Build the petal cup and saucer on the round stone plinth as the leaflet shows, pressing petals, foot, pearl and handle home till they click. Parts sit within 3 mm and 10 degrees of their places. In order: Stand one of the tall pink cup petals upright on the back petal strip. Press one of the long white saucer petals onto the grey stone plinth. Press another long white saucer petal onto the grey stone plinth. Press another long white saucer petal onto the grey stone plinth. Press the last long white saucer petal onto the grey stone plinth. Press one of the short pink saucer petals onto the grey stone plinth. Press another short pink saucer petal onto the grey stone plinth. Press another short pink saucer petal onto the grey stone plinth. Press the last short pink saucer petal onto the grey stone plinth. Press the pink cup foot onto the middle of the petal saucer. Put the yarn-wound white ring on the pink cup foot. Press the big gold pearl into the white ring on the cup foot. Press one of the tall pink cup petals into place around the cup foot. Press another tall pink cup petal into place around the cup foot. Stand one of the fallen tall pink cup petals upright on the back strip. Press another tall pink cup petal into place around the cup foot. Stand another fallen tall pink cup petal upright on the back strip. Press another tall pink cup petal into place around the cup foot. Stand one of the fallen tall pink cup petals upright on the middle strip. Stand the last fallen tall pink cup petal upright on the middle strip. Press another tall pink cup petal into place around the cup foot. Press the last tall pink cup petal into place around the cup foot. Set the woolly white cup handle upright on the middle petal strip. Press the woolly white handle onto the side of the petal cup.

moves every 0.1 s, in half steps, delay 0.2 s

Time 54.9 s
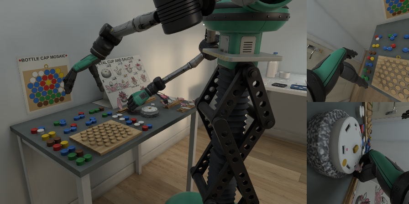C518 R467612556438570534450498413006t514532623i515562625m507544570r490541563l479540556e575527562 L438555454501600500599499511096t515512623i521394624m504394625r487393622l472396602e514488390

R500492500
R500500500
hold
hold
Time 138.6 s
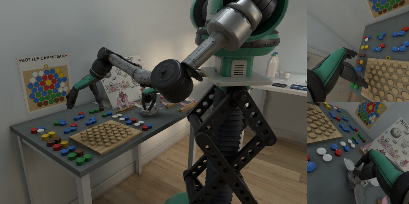C518 R493603537489599501405489528000t515536624i517558625m506544565r490542558l478541552e605544534 L433575467501600500600499500096t515512623i521394624m504394625r487393622l472396602e513533403

hold
hold
hold
hold
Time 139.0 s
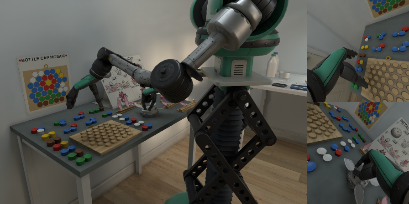C518 R493603537490599501405490528000t515536624i517558626m506544565r490542558l478541552e605544533 L433575467501600500600499500096t515512623i521394624m504394625r487393622l472396602e513533402

Rt501505499i500495499
Rt500501500i500499500e500500510
Rt500499500i500501500
Rt500499500i500502500
Rt500498500i500502500
Rt500498500i500502500
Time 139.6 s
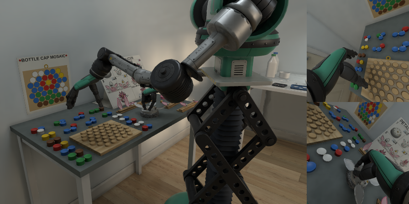C518 R493603537490599501405490529003t515534625i517560626m506544565r490542558l478541552e605544534 L433575467501600500600499500096t515512623i521394624m504394625r487393622l472396602e512533402

hold
Rm500500502r500500502l500500502
Rt500499500i499501500m500499505l500500503
Rm500500504r500497504l501498505
Rm500501504r500497504l501499503e500498510
Rm500501503r500498504
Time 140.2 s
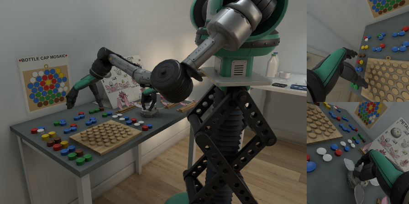C518 R493603537490599501405490528005t515532624i516562626m506544568r490542560l478541554e605544534 L433575467501600500600499500096t515512623i521394624m504394625r487393622l472396602e512533402

R502500499l500500502e498496517
R502500499m500500502e500498513
Rm500500502r500501502e501500507
hold
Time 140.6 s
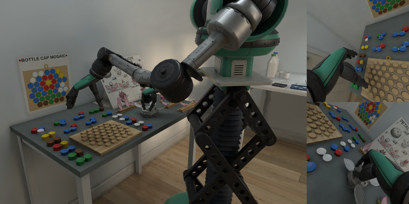C518 R493603537490599501405490528006t515532624i516562626m506544572r490539564l478540558e605544537 L433575467501600500600499500096t515512623i521394624m504394625r487393622l472396602e513533402

Rm500499501l501499501
R500496500t500498500i499502500m500499501
R500492500e499496511
R501484502e500494526
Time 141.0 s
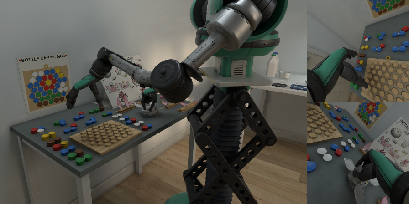C518 R493603537490599501405490529006t515532624i516562626m507544574r490540566l479539559e605544537 L433575467501600500600499500096t515512623i521394624m504394625r487393622l472396602e512534402

R503474503e501490533
R509472511500496500500t500499500
R518470522499490498500
R529476535499482498500
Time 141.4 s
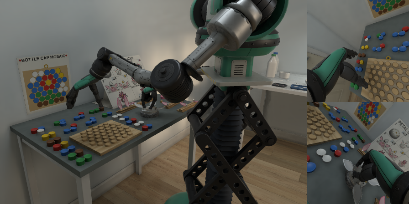C518 R493599537490599501405490528008t515530624i515564626m507544574r490540566l479539559e606542543 L433575467501600500600499500096t515512623i521394624m504394625r487393622l472396602e513533402

R535478546499468498500
R540484552497456497500
R544490557499448496500
R540494555499446496500e474364635
